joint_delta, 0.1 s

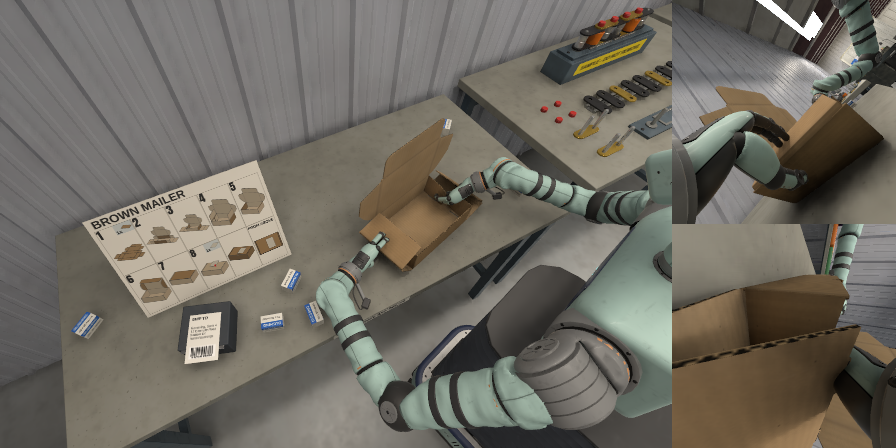R joints 22 35 -21 110 69 -60 -60, 515 -149 32, 72 2 -69, -3 100 0, 0, tips 13 33 104, 17 43 105, 4 43 105. L joints 27 37 -17 80 151 -76 -69, 494 145 68, 14 -78 -61, -11 60 -79, 46, tips 13 -10 104, 18 -69 105, 3 -69 105. Torso joints 233. Base. Camera 206 541 896, 43 -36 -83, -66 -75 -2

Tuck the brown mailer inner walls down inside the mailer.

R494497501498496512484500t504528485i499482490m500491495 L518503492535436517556501t500500500m500500500 B500500500
